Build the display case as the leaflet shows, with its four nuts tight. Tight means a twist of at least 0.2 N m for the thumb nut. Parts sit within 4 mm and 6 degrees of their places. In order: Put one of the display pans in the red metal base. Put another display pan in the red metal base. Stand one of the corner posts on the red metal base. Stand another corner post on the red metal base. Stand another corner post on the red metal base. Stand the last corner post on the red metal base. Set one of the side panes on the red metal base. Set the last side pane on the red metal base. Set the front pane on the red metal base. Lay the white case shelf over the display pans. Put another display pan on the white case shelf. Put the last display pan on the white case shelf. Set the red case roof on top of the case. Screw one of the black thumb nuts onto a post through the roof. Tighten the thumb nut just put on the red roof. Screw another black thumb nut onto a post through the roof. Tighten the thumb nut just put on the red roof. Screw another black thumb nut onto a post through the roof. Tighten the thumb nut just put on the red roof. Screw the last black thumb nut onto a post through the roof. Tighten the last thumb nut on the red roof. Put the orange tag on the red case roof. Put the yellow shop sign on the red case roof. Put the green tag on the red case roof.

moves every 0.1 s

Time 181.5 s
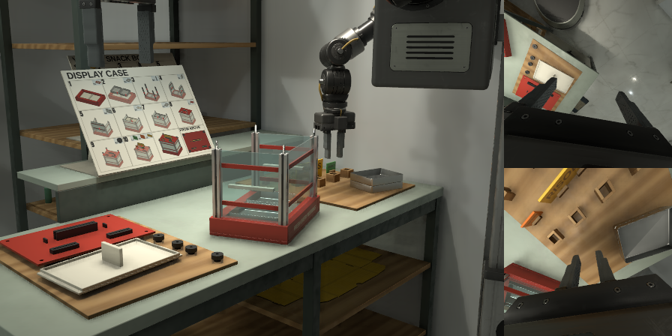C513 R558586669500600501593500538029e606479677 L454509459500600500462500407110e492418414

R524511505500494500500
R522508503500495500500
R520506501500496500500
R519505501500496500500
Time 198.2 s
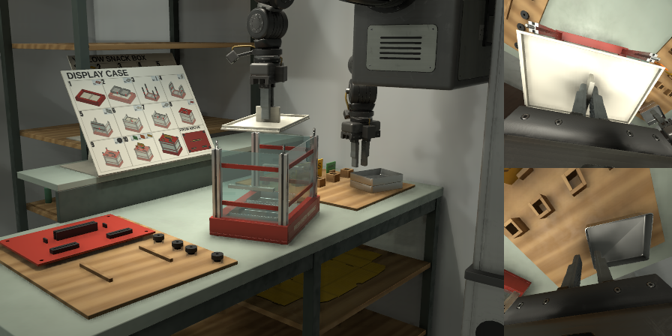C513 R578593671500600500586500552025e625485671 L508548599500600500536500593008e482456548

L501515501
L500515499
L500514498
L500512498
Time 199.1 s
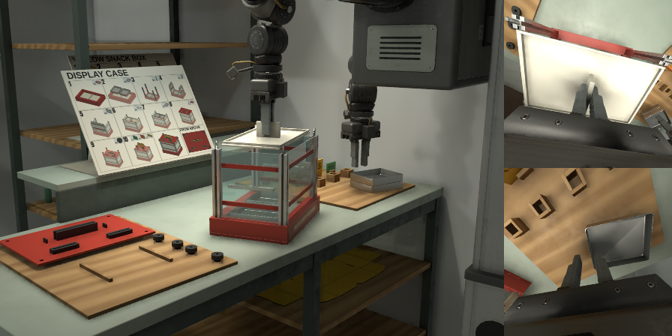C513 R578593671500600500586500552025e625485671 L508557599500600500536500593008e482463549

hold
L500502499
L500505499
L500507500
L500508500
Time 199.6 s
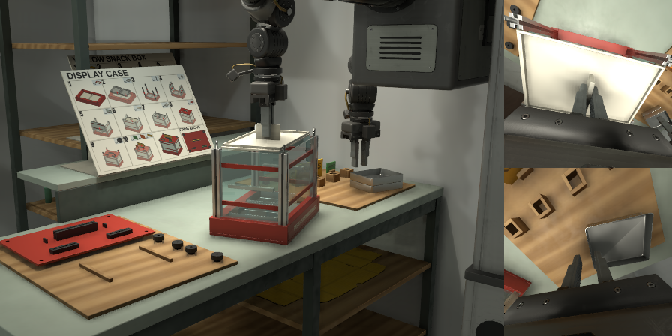C513 R578593671500600500586500552025e625485671 L508558599500600500536500593008e482464550

L500509500
L500509500500499500500
L500507500
L500506500
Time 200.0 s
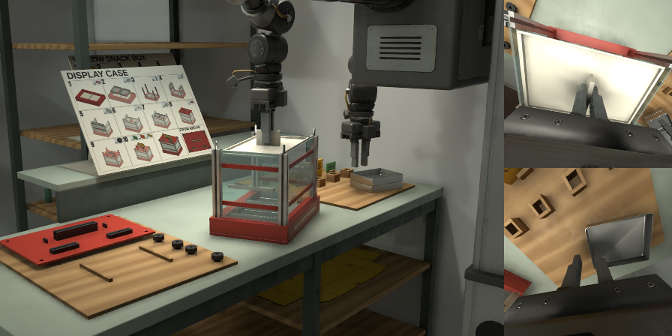C513 R578593671500600500586500552025e625485671 L508562599500600500536500593008e482467550

Le503499502
hold
hold
hold
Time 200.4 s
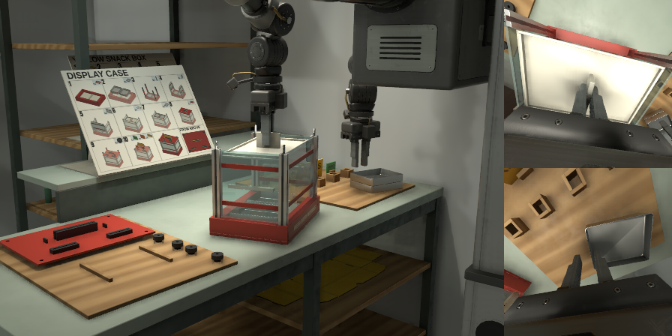C513 R578593671500600500586500552025e625485671 L508563599500600500536500593008e483467550

L500500499
hold
L500505500
L500509500
L500514500
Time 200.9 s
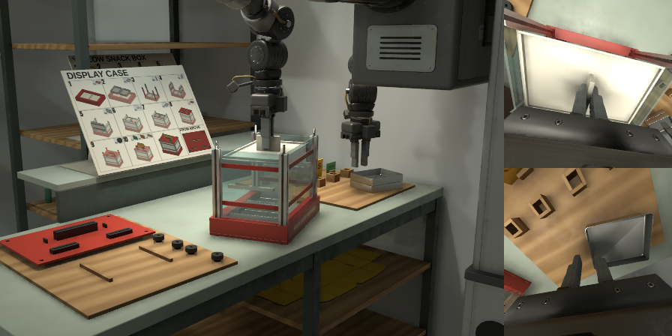C513 R578593671500600500586500552025e625485671 L508566599500600500536500593008e483468551

L500516500
L500516499
L501516498
L501516499
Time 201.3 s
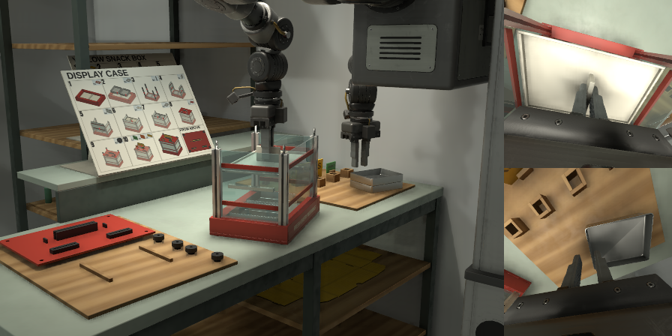C513 R578593671500600500586500552025e625485671 L508572599500600500536500593008e483473551

L501516501
L501514501
L500512501
L500509500
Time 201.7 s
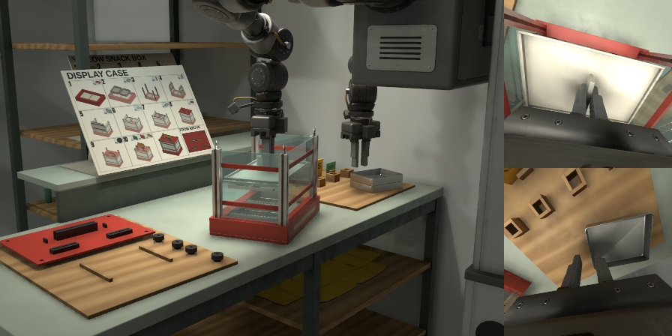C513 R578593671500600500586500552025e625485671 L509578600500600500536500593008e485478552

L500505500
hold
hold
L501501499500500500522
hold
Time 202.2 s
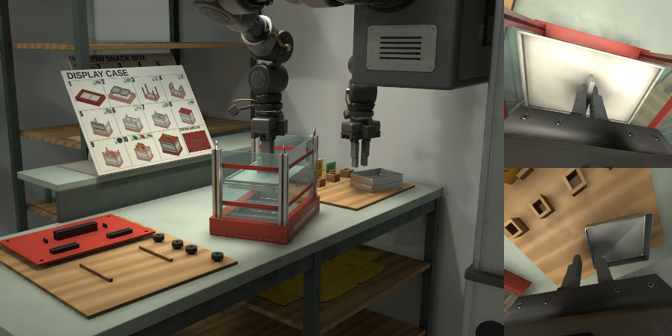C513 R578593671500600500586500552025e625485671 L509579600500600500536500593008e485479552

hold
L500501500
hold
hold
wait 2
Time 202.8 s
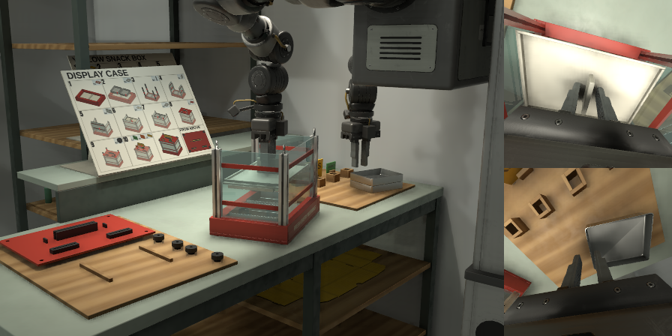C513 R578593671500600500586500552025e625485671 L509579600500600500536500593030e485479552

L500494499
L500487499
L500479500e498481500
L499473500
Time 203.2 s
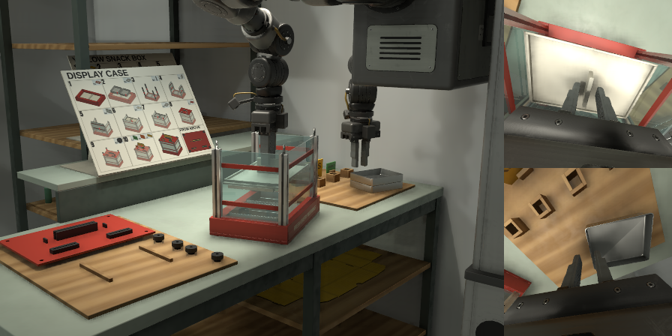C513 R578593671500600500586500552025e625485671 L509574600500600500536500593030e484475552

L499468500
L499465500
L499465500
L499467499
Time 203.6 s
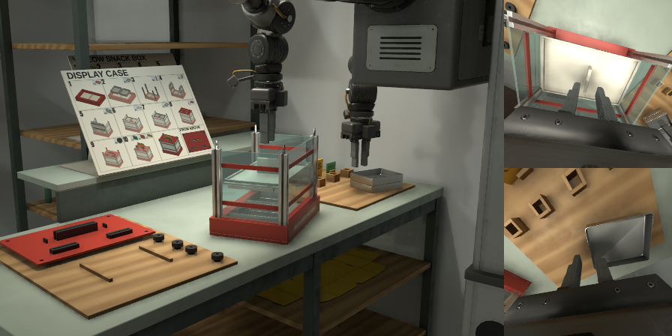C513 R578593671500600500586500552025e625485671 L508560600500600500536500593030e483466551

L497472496500499500500
L493478494500498500500
L488484490499496500500
L484488488499495500500
